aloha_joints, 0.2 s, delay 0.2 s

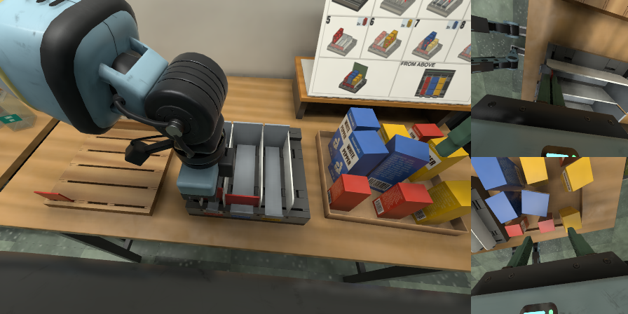R joints 130 70 -79 119 104 -106 52, 411 -341 1033, 0 0 -100, -1 -100 0, 70. L joints 140 25 -106 126 -78 74 6, 361 66 930, 0 0 -100, 100 -1 0, 2. Torso joints 382. Base. Camera 196 6 1274, 58 5 -81, 8 -100 0
[2.436, 0.434, -1.842, 2.191, -1.363, 1.289, 0.106, 0.02, 2.274, 1.216, -1.386, 2.080, 1.821, -1.858, 0.913, 0.64, 0.382, 0.000, 0.000, 0.000]

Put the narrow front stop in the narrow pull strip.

[2.438, 0.425, -1.874, 2.195, -1.382, 1.260, 0.112, 0.00, 2.277, 1.215, -1.384, 2.080, 1.823, -1.860, 0.913, 0.64, 0.381, 0.000, 0.000, 0.000]
